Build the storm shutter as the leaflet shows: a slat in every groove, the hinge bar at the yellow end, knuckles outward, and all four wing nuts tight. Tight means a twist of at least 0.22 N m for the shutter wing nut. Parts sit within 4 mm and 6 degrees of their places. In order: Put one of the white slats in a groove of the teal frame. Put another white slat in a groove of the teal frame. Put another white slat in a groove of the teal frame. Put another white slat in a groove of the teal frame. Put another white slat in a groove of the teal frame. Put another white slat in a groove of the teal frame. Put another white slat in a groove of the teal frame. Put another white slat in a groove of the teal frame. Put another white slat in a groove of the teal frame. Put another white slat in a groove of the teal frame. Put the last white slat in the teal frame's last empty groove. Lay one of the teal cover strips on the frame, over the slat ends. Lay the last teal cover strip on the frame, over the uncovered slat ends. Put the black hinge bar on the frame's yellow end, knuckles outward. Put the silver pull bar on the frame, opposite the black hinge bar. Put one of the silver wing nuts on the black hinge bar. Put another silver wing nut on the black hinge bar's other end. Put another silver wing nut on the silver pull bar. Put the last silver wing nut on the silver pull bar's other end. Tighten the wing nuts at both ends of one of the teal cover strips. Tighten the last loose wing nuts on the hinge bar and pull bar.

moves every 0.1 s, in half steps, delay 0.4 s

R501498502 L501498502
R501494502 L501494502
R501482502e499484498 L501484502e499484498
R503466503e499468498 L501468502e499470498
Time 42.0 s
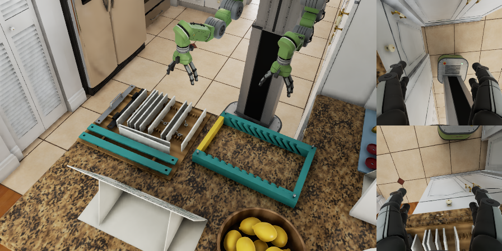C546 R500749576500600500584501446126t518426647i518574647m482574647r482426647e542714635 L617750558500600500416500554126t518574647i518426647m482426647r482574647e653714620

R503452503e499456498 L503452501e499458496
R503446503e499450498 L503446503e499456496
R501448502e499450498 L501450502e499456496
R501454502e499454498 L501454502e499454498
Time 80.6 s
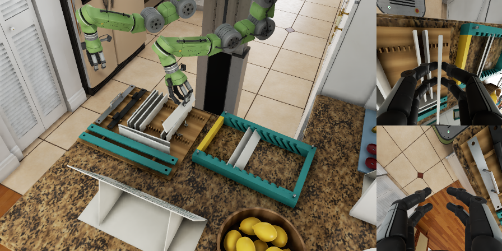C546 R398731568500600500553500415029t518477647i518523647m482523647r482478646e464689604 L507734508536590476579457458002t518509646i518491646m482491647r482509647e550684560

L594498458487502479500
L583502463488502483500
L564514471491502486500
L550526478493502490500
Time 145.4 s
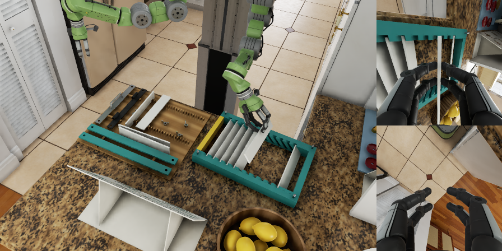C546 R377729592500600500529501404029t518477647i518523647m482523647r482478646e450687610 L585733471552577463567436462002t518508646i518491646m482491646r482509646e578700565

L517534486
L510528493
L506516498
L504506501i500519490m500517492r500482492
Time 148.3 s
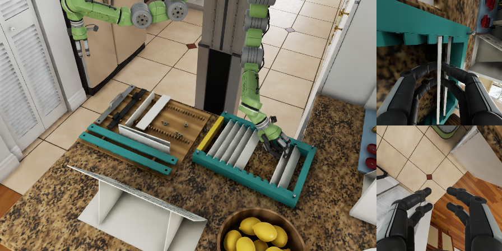C546 R377729592500600500529501404029t518477647i518523647m482523647r482478646e450687610 L608755458563570465561428465002t518508646i518490646m482490646r482509646e579706556

hold
Lt500501500r500501500
Lt500501500
Lt500501500r500501500
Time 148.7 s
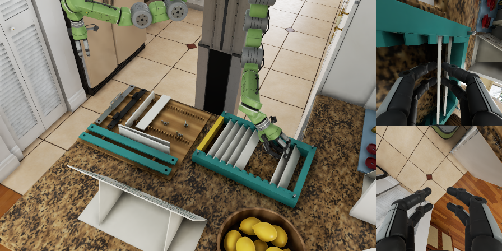C546 R377729592500600500529501404029t518477647i518523647m482523647r482478646e450687610 L608756458563570465561428465008t518511647i518488646m482488646r482512646e579706556

Lt500501500
hold
L501498502
L492490507
L483478512
L474464519
L467452521
L465442523
L463434522501500502500t500503500i500497500m500497500r500503500
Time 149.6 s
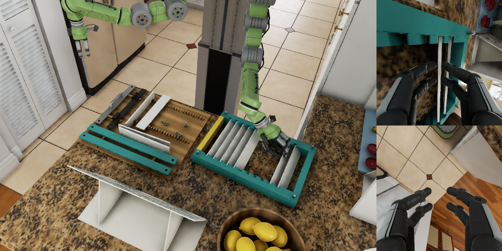C546 R377729592500600501529501404029t518477647i518523647m482523647r482478646e450687610 L606753459563570465561428465011t518513647i518487646m482487646r482513646e579706557

L451448526504498505500
L437468534505498509500t500502500
L416488541508498512500
L400498548509498516500
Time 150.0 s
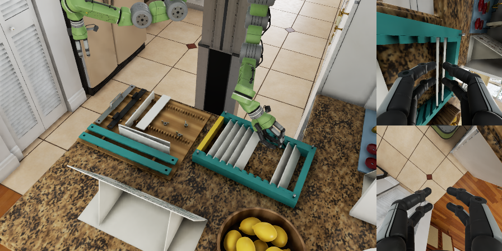C546 R377729592500600500529501404029t518477647i518523647m482523647r482478646e450687610 L599743463562570465561428465011t518514647i518487646m482487646r482513646e578704560

L390498551510498518500
L385496555510496518500
L388496556512496517500e475474493
L390494556512498517500e475474493
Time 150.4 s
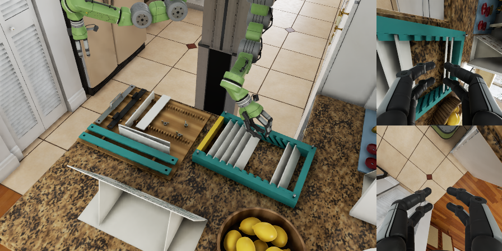C546 R377729592500600501529501404029t518477647i518523647m482523647r482478646e450687610 L583738471557575468566434463016t518516647i518484646m482484646r482516647e576701562

L392496555510498518500e472478492
L390500556510498520500
L387502554510498520500
L387502553510498520500
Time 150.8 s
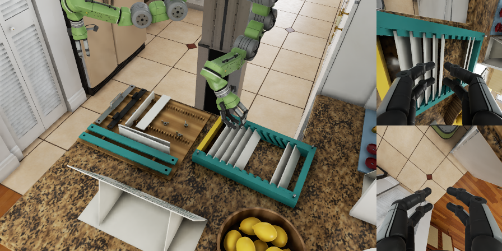C546 R377729592500600500529501404029t518477647i518523647m482523647r482478646e450687610 L558737483548584474574445461016t518516647i518484646m482484646r482516647e572698562

L387500552510498520500
L385498555510498520500e454480487
L383496554510498520500e450480488
L384494551509498520500e446484488
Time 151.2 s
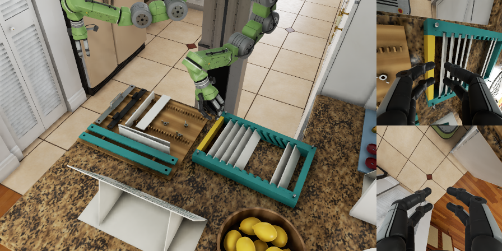C546 R377729592500600500529501404029t518477647i518523647m482523647r482478646e450687610 L534737494538591480580457459016t518516647i518484646m482484646r482516647e565694560

L386498551509498520500e446488490
L388498552509498520500
L389498554509498520500
L390496556509498520500
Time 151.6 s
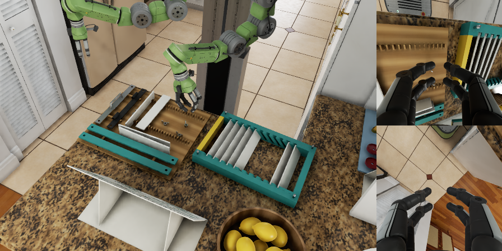C546 R377729592500600501529501404029t518477647i518523647m482523647r482478646e450687610 L508737506526596487586471457016t518516647i518484646m482484646r482516647e556691558

L393496553509498520500
L402498550508498518500
L417504543507498517500
L437512534506500513500
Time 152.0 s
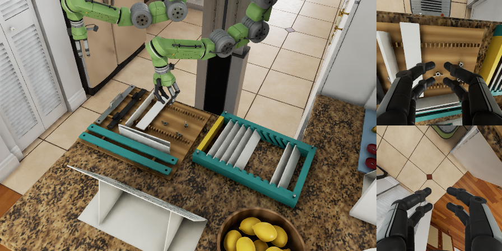C546 R377729592500600501529501404029t518477647i518523647m482523647r482478646e450687610 L483737517514599493589484458016t518516647i518484646m482484646r482516647e544689557

L459524523503500510500
L478534515502500508500
L492534507
L503524501
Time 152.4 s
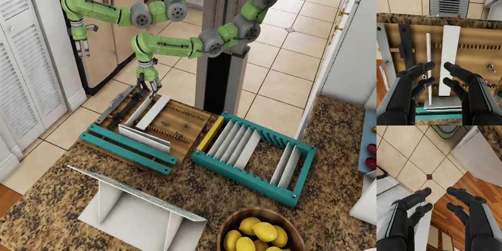C546 R377729592500600500529501404029t518477647i518523647m482523647r482478646e450687610 L463738527504600498591496458016t518516647i518484646m482484646r482516647e532689557

L504512501
hold
hold
hold
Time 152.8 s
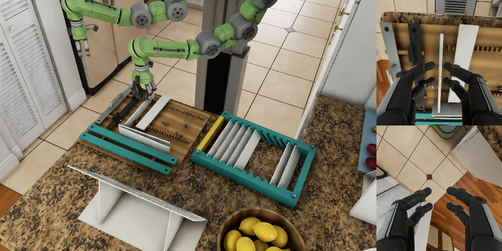C546 R377729592500600500529501404029t518477647i518523647m482523647r482478646e450687610 L458745529501600500591500458016t518516647i518484646m482484646r482516647e529692557

L509508503
L514516506
L512520505
L507520502
L504520501
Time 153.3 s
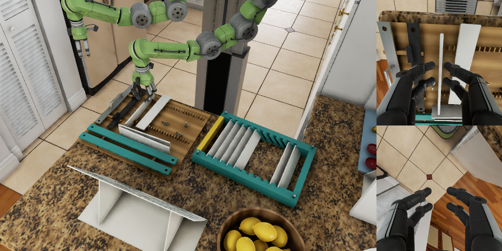C546 R377729592500600500529501404029t518477647i518523647m482523647r482478646e450687610 L458746529500600500591500458016t518516647i518484646m482484646r482516647e530693557

L503514501
L503506501
L503500501
hold
